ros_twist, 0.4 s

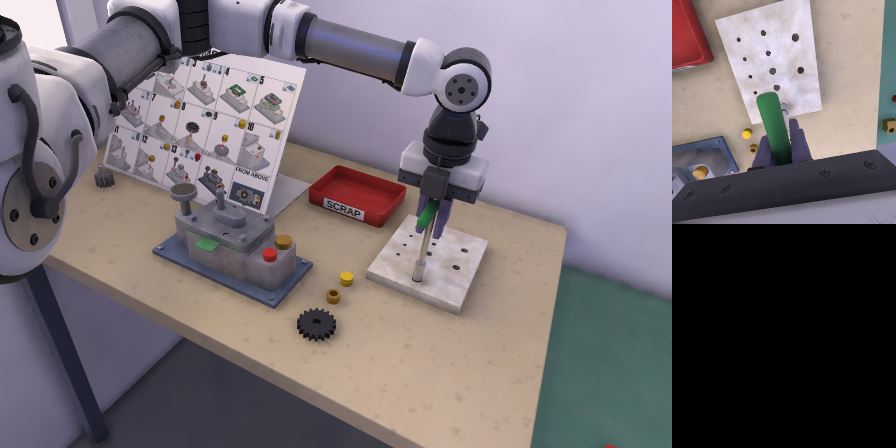R 697 -227 126, 3 -1 -100, 0 -100 1, 16. Base. Camera 124 -335 517, 74 34 -58, 46 -88 7

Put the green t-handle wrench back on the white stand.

twist: {linear: {x: 0.003, y: 0.003, z: -0.005}, angular: {x: 0.00, y: 0.00, z: 0.00}}
gripper: {position: 0.000}
cmd_vel: {linear: {x: 0.000, y: 0.000}, angular: {z: 0.000}}
